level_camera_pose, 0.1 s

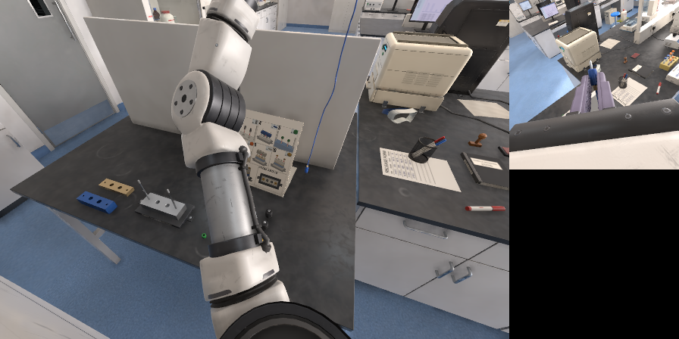R 246 -62 596, 79 29 55, 57 -1 -82, 11. Base. Head 20 44. Camera 659, 0 69 72, 100 0 0
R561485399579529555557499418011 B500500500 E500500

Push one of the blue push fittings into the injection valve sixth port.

R561471396584522550551500414000
